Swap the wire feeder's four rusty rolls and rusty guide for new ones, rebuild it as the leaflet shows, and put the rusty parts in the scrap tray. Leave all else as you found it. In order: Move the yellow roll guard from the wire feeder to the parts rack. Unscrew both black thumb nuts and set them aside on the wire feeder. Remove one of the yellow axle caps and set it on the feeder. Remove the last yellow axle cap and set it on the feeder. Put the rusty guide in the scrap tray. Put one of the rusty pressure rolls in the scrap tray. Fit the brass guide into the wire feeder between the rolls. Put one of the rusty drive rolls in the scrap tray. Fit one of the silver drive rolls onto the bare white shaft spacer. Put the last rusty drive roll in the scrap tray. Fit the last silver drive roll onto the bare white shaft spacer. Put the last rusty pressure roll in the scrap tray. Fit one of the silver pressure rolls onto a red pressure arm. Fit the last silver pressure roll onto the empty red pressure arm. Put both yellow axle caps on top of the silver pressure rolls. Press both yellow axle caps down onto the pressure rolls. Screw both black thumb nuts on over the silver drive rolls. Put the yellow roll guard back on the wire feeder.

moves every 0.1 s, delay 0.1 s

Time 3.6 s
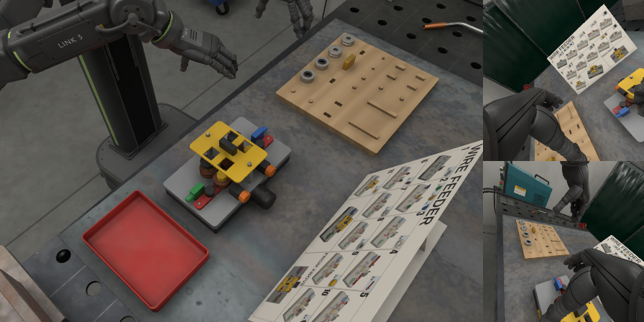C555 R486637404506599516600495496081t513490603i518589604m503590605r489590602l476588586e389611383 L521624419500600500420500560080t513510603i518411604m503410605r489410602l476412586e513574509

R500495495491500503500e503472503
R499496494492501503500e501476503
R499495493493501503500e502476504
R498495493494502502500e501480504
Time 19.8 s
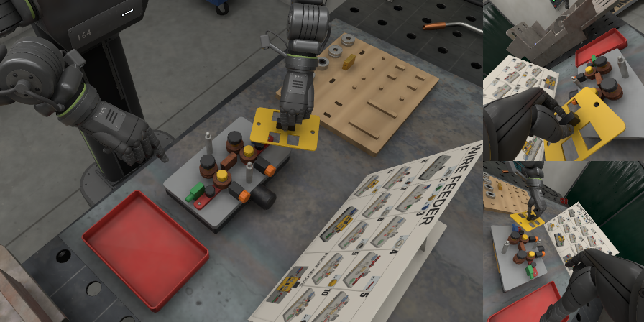C555 R458635348500600500598500480060t513489603i513588604m505537562r491534556l482532550e360598350 L530663389500600500511500599003t512471605i513450605m506462552r491465547l482465543e531609486

L548512523500475499500e502501516
L548512523500475499500e501499515
L547512523500475499500e501500511
L547512523500475500500e500501511
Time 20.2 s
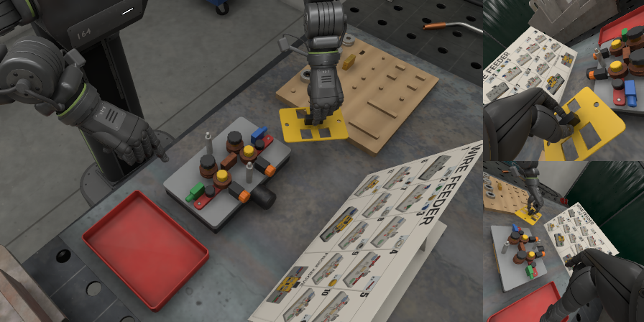C555 R458635349500600500598500480060t513489603i513588604m505537562r491534556l482532550e360598350 L546668396500600500483500599003t512471605i513450605m506462552r491465547l482465543e531610492

L547512523500475500500
L548512523500475500500
L548512523500475499500
L547512522500475499500
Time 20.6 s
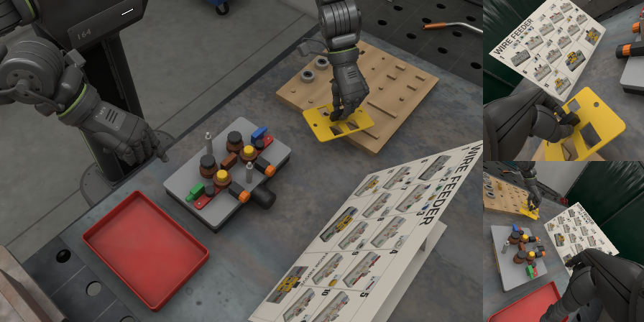C555 R458635349500600500598500480060t513489603i513588604m505537562r491534556l482532550e360598350 L561672403499600500456500590003t512471605i513450605m506462552r491465547l482465543e531611495

L546511522500475499500
L542511520500477499500e500502494
L538510518501480499500e500504492
L531510515501484499500e500503490
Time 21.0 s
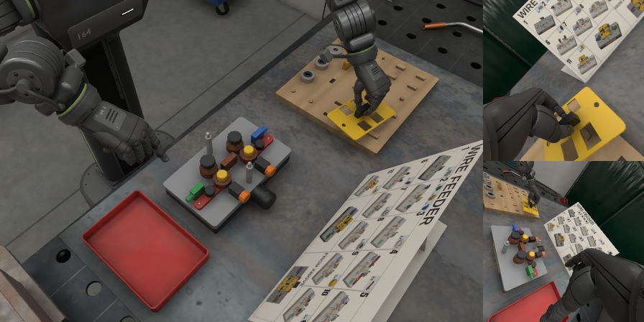C555 R458635349500600500598500480060t513489603i513588604m505537562r491534556l482532550e360598350 L576676410499600499435500576003t512471605i513450605m506462552r491465547l482465543e531612494

L524511512500487499500
L515511508500491499500
L508511504
L502511502t501493498i501506498
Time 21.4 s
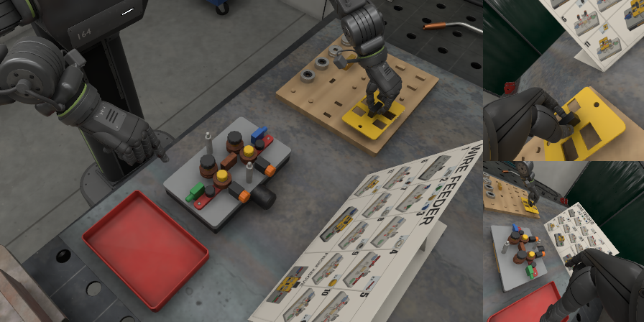C555 R458635349500600500598500480060t513489603i513588604m505537562r491534556l482532550e360598350 L583680412500600500426500567003t512471605i513450605m506462552r491465547l482465543e532614492

L500509501500499500500t501500500i500501500
L499506500t500501500i500499500
L499503500t500502500i500499500
Lt500502500i500498500
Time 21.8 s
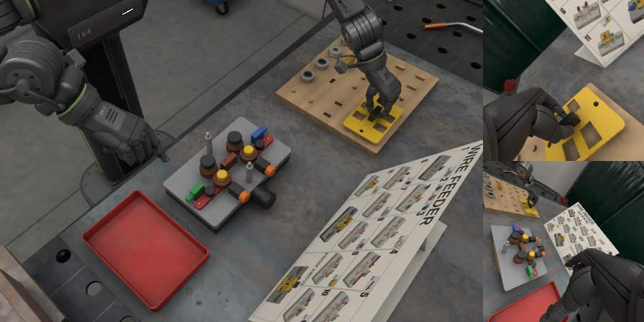C555 R458635349500600500598500480060t513489603i513588604m505537562r491534556l482532550e360598350 L583682412500600500425500567006t512473605i513448605m506462552r491465547l482465543e532615492

Lt500502500i500497500
Li500498500
L499499501t500502500m500501504r500501503l501502502
Rt500503501i500497501 L499498501m500500505l500501502
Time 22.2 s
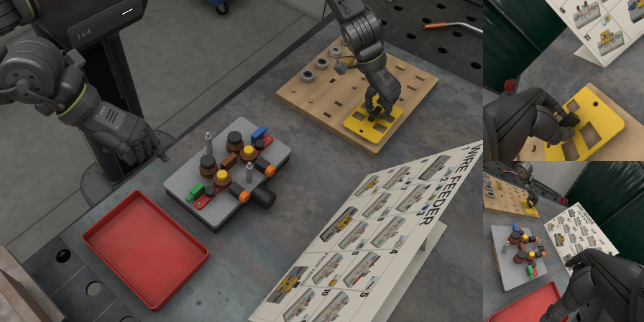C555 R458635349500600500598500480060t513489603i513588604m505537562r491534556l482532550e360598350 L583683412500600500425500567009t512475605i513446605m506462553r491465548l482465543e532615491

R501501503500501500500t500508501i500492501 L499494501m500501504r500501506l500501504
R504503505500503500500t500511501i500488501 L498488501m500502504
R509508510500507500500t500512500i500490500 L495481500500502500500m500502504
R515512514500510500500t500511500 L490475498500505500500t500502500i499498500r500500502l500500501
